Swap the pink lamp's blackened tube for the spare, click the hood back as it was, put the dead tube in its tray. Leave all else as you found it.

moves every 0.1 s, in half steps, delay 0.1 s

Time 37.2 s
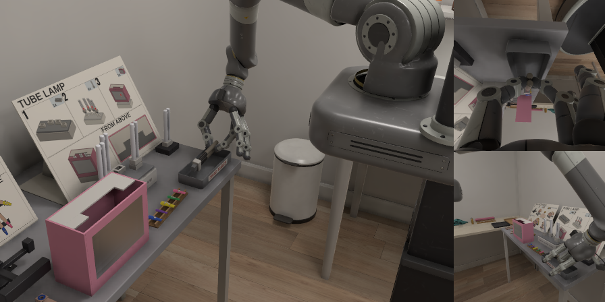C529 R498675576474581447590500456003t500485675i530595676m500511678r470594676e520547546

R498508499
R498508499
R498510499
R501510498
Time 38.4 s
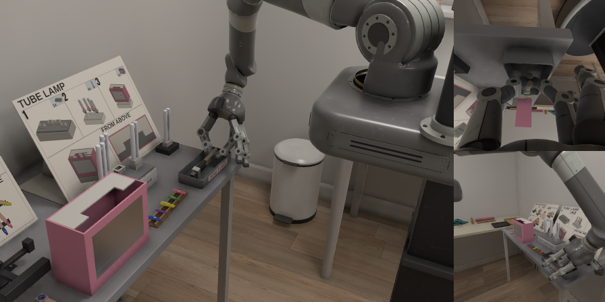C529 R498681576474581447590500456003t500485675i530595676m500511678r470594676e520551547

R500504500
R500502500
hold
hold
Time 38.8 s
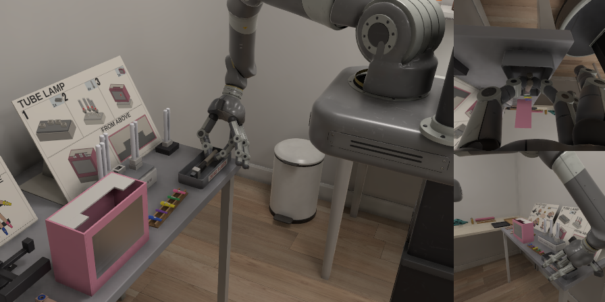C529 R498682576474581447590500456004t500485675i530595676m500511678r470594676e520552547

Rt500507497m500486494
Rt500501500m500499500
Rt500499500m500501500
Rt500498500m500502500
Rt500496499m500503499
Rt500492500i500507497m500508500r500507497
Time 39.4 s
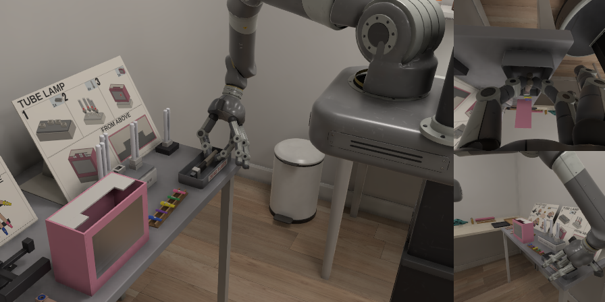C529 R498682576474581447590500456009t500482675i530595676m500514678r470594676e520552547

Rt500492500i500516491m500510499r500516491
Ri500517490m500508500r500517491
Rt500498500i500516489m500504500r500516490
Rt500498501i500513490r500514490
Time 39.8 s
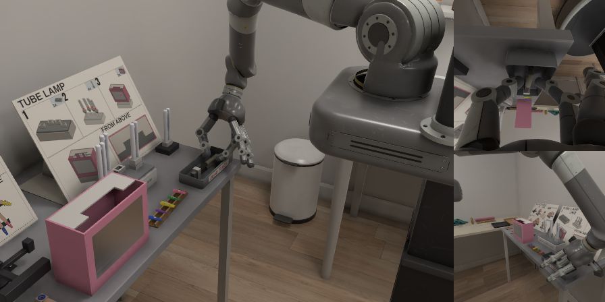C529 R498682576474581447590500456021t500477675i530613666m500521677r470613667e520552547

Ri500510492m500503501r500511491
Rm500504501r500508494
Rt500498502i500504498m500504502
Rt500497502i500503498
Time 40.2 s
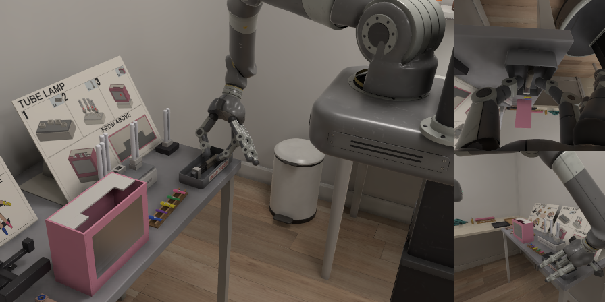C529 R498682576474581447590500456022t500477676i530625657m500521678r470624657e520551547

Rm500504502
Rt500501500m500499500
Rt500508497i500496504m500489496r500497503
R500500500t500514495i500493506m500481492r500493506
R500496500t500514495i500493506m500481493r500493506
R500492500t500496502i500503497m500508504r500503497
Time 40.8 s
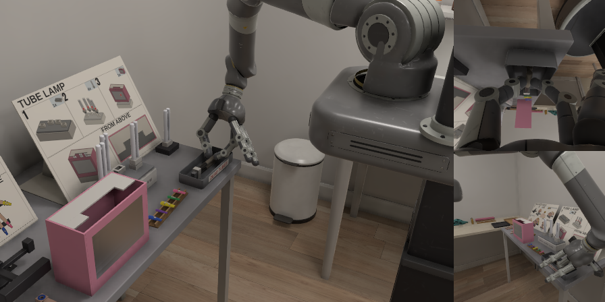C529 R498682576474581447590500456000t500486673i530619662m500508673r470619662e520551547

R498490499t500492503m500513506
Rt500491503m500513505
Rt500496501m500504501
R500500500
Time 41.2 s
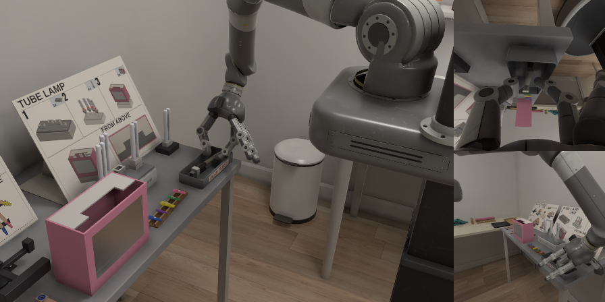C529 R498680576474581447590500456018t500479676i530624657m500520679r470624657e520550547

R499494502t500491500m500508499
R499484502503500499500t500490500m500510500
R496472502507500497500
R495460504508500495500
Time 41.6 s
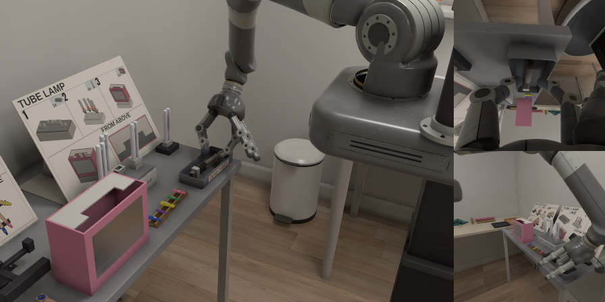C529 R498677576475582449590500455035t500470676i530624657m500528678r470625657e519546545

R494450506509498496500
R491440507510498494500
R490434506511498493500
R488432505511498493500
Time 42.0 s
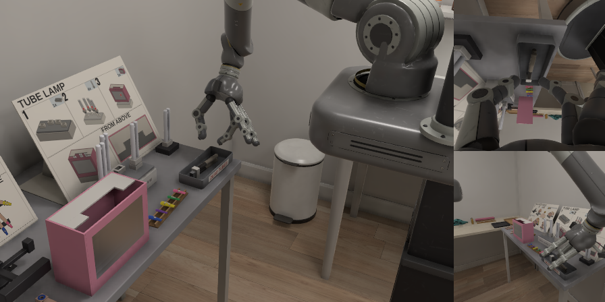C529 R496664578478587456590500456038t500469676i530624657m500529678r470625657e515533539

R488432509513498494500
R487436511513500494500
R480442514514500492500
R471448518514498492500
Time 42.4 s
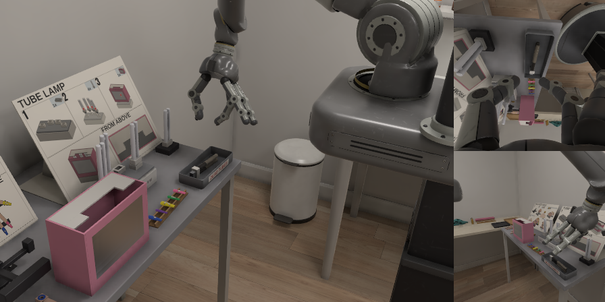C529 R493650580483593466590501456038t500469676i530624657m500529678r470625657e512521529

R461454519515498490500
R456460523518500490500
R448466525520500491500
R445470526520500491500
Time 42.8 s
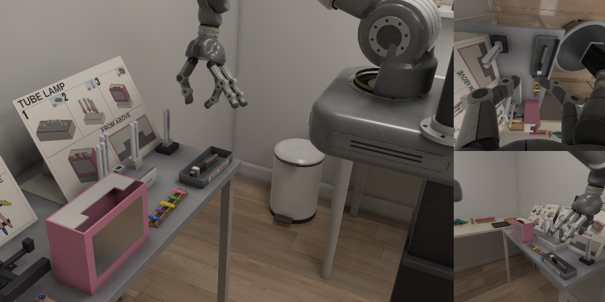C529 R483641586490597478590500457038t500469676i530624657m500529678r470625657e507518520

R447476527518500492500
R449482528518500492500
R450492526517500491500
R451504524516500493500
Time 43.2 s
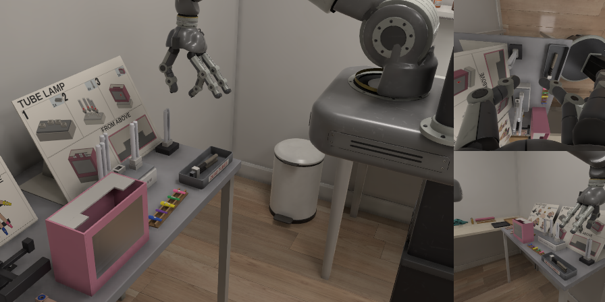C529 R472637592496600491590500457038t500469676i530624657m500529678r470625657e501522514

R457516521513500494500
R467526516509500496500
R476530509507498500500
R484524507504500500500
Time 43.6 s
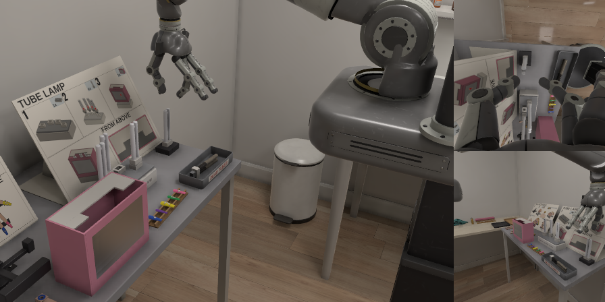C529 R464642596500600499590499457038t500469676i530624657m500529678r470625657e497530514

R491514504503500499500
hold
hold
hold
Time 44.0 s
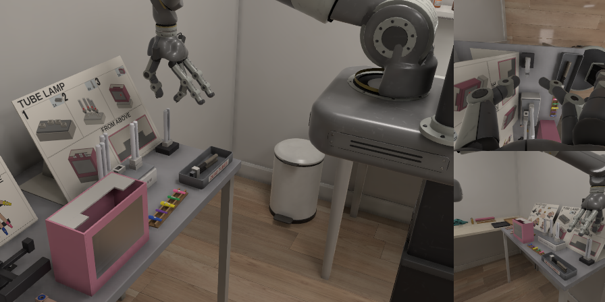C529 R463644596500600500590500457038t500469676i530624657m500529678r470625657e497532514

R500500500t500501500m500499500
R500506500m500497499
R498512499t500506498i500497503m500490497r500497503
R497518501t500501500i500501500m500498500r500500501
